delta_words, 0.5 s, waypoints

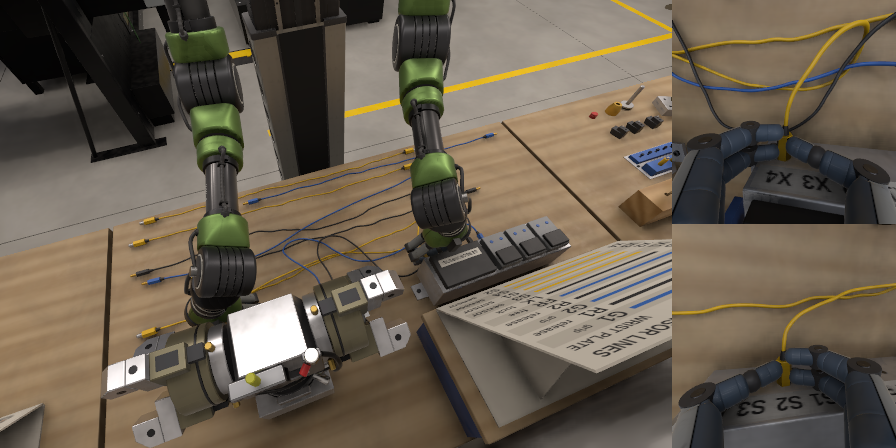R -207 655 195, 11 99 13, 90 -15 41, 4, tips 0 -10 128, 12 10 131, -12 11 131. L 197 654 340, -15 99 1, 95 14 28, 3, tips 0 10 128, 12 -9 130, -12 -11 132. Base. Camera 691, -1 84 55, 100 1 0

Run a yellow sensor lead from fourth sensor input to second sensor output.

R left 1 up 1 tipnear 1 ccw 1 close 4t500513491i500488493m500487492 L left 1 up 1 tipnear 1 close 3t500486490i500513492m500515491 B501500500
